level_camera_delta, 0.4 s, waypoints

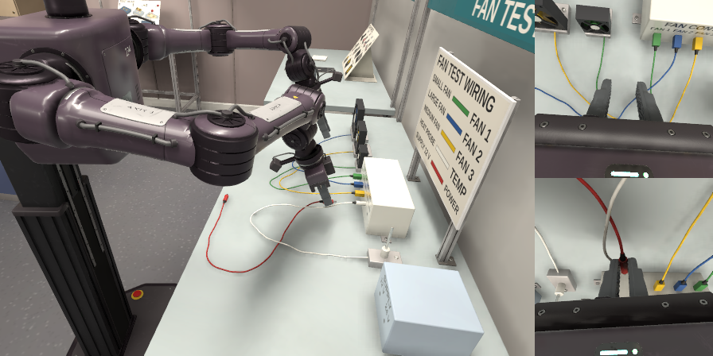R 166 513 693, 41 91 0, -1 0 100, 10. L 189 430 928, 44 89 -7, -15 0 -99, 32. Base. Camera 587, 1 55 84, 100 -2 0

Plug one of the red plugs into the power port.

R537515485499518499490 L500500500500500500500 B500500500
